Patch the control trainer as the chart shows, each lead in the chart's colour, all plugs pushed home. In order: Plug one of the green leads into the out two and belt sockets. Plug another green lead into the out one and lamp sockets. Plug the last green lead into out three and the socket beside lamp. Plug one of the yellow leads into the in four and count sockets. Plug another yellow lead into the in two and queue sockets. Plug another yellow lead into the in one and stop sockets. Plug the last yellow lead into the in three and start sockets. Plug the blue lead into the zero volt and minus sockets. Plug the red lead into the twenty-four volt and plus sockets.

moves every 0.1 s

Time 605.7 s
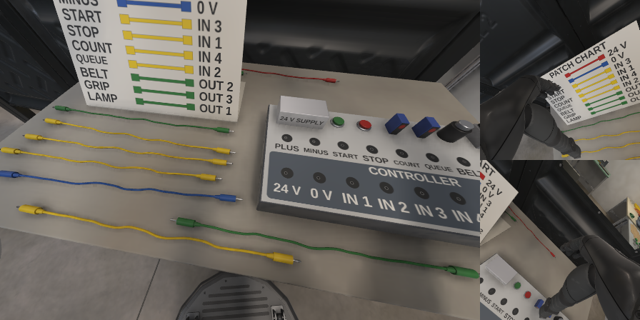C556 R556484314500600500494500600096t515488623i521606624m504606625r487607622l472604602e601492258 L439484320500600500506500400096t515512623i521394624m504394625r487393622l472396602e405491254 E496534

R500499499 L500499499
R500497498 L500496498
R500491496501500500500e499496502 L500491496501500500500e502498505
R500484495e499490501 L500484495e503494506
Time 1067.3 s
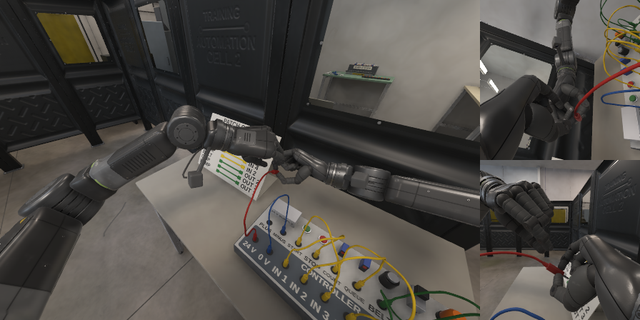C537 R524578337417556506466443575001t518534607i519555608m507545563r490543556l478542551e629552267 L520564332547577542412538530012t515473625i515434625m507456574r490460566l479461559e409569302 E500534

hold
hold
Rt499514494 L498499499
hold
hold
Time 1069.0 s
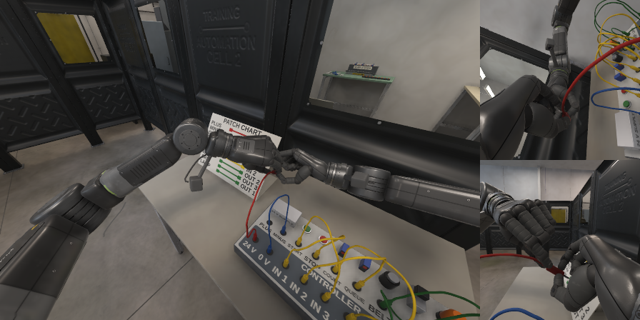C537 R524577337417556506466443575001t518534607i519555608m507545563r490543556l478542551e629552267 L521571331552578536415541534003t516466625i516439626m507457574r490460566l478461560e410575301 E500534

Lt499494500i500506500
Li500506500
Lt500500499i501505500
L499499499500500500500t500501499i501506499
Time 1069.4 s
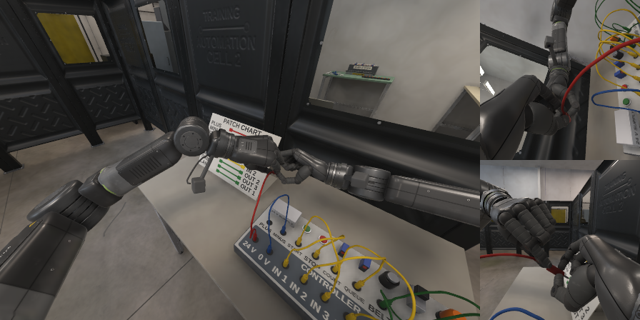C537 R524578337417556506466443575001t517534607i519555608m507545563r490543556l478542551e629551267 L521571331550578537414539532000t515464625i516444626m507457574r490460566l478461560e410573302 E500534

Lt501494498i501504498
Lt501488497i501507497m500500498r500499498l501500498
Lt501485496i501508497m500500497r500500497
Lt501488497i502510497l501499497
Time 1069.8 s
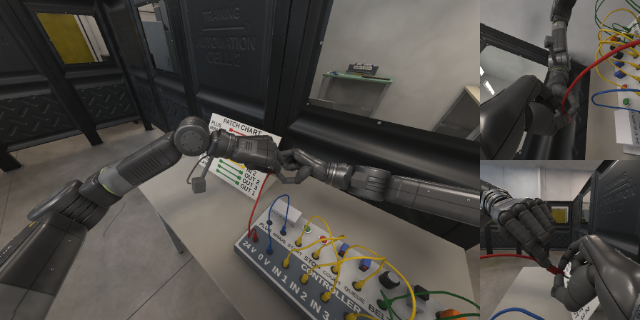C537 R524577337417556506466443575001t517534607i519555608m507545563r490543556l478542551e629551267 L521571331549578537414539532000t515461624i516445626m507457572r490460564l479461558e410573302 E500534

Lm500500497r500500497
Lt501489496i502511496m500500497r500500497l501500497
Lt501488496m500500497r500500497l500500498
Li501512496m500500497r500500497l500500498
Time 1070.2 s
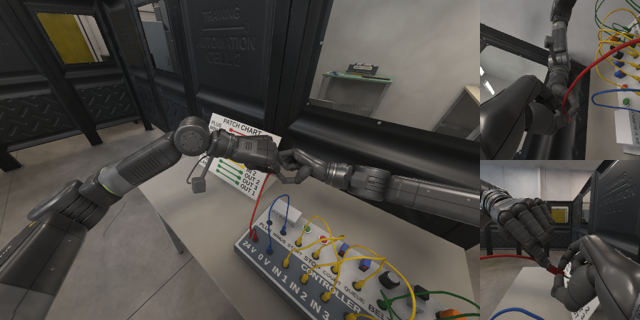C537 R524577337417556506466443575001t517534607i519555608m507545563r490543556l478542551e629551267 L521571331549578537414539532000t515461624i517445626m507457569r490460561l479460555e410573302 E500534

Lm500500497r500500497l500500498
Lm500500497l500499498
Lt501487496m500500497r500499498l500499498
Lt501491497i501508497m500500497r500499498l500499498
Rt501507497i502491494 Lt501493498i501505498m500499499r500498499l500499499
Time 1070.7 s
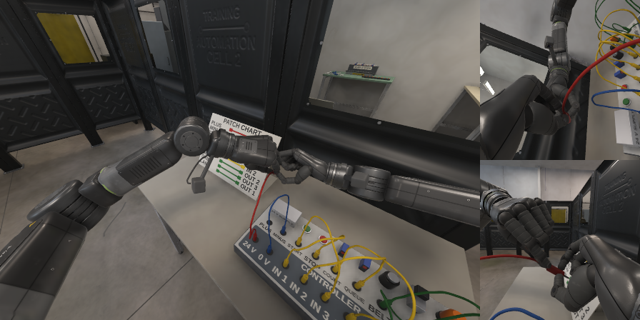C537 R524577337417556506466443575001t517534607i519555608m507545563r490543556l478542551e629552267 L521570331549578537414539532000t515462625i516446626m507456565r490459558l478459552e410573302 E500534

R498499499501502501500t499500500i500499500 Li501506498m500499501r500498500l500500501
R498499499502503503500t500499500i500501500 Lr499499501
R499499498503503503500t500498500i499502500 Lm500500502r499500502
R505496499t500498499i499502499
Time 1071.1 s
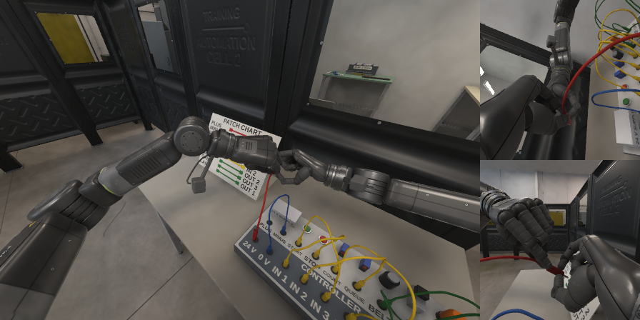C537 R524577338416554509470440574003t517533607i519557608m507545563r490543556l478542551e630556266 L521570331549578537414539532000t515462625i516445626m507456566r490458558l478459553e410573302 E500534

R514490501500499499500t500497500i499503499
R522485504498498497500t500493500i498509500m500499504r500500503l501499503 L499499499
R522483516500503496500t501495500i499508500m500500506r500499504l500499503 L500504499495497502500e500495501
R516482532504510498500t500498500m500500506r500498507l501498506 L501511500490493504500e502493502
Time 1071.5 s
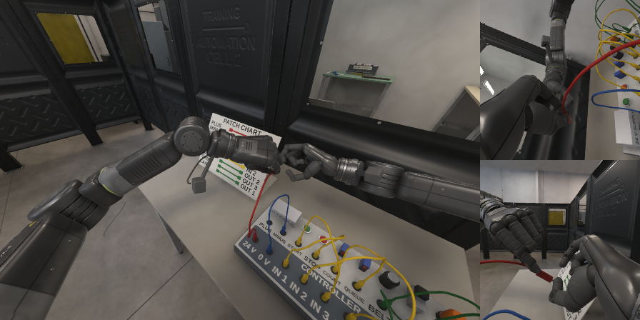C537 R531573340417556509469441575012t517527607i518564608m507544566r490542558l478541553e631548263 L521571331549579537413539530000t515462625i516445626m507456566r489458559l478459553e410573302 E500534

R505476538504518500500m500500506l500499504 L503518502484488505500e504493503
R496469532499523503500t500501500m500499505r500500504l500500503 L504522503480486506500
R494462514493526506500r500500502l500500502e498518506 L504524503478485507500
R498458497489527507500m500500502r500500502e501507500 L503524502478485507500
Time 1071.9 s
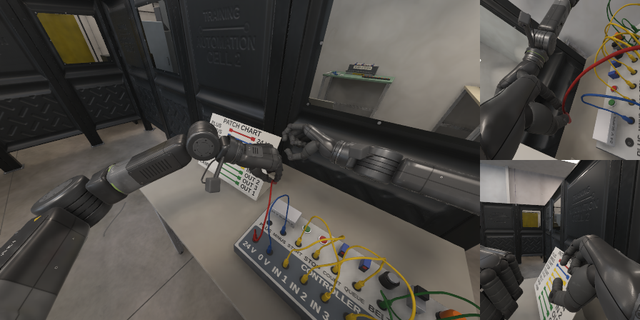C537 R532563353421554530491442581012t517528607i518566608m507543573r490541564l478540557e629554266 L523580332537590522407536505000t515462625i516445626m507456566r489458559l478459553e412571303 E500534

R508459486489528505500e502493495 L503524502478484507500
R517469482489527499500r500500502l501500501 L504525502478484508500
R526485485489523491500 L504524503478484508500
R531501489487518483500 L504526504478484507500
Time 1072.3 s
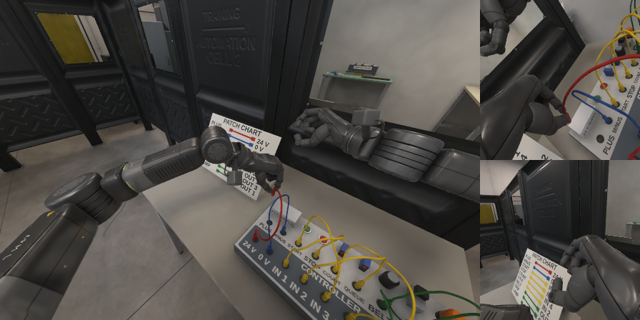C537 R537551349432557547519452586012t517528607i518566608m507544574r490541566l478540559e630550264 L524589332526596504406526480000t515462625i516445626m507456566r489458559l478459553e417570306 E500534

R532514493486511478500l500499501 L503529504478484507500
R529520494485505475500 L503534504479485507500
R527522494484499475500 L503540503482487506500
R524522493484494475500 L502546502486490505500
